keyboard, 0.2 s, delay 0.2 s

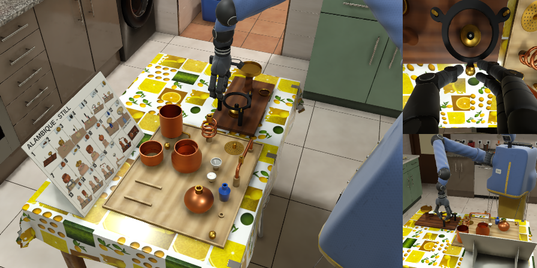R 81 934 1282, 0 100 0, -41 0 -91, 27, tips 0 -25 177, 15 24 178, -15 25 178. Base. Camera 1046, 0 67 74, 100 0 0

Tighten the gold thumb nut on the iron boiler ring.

> a1 q19
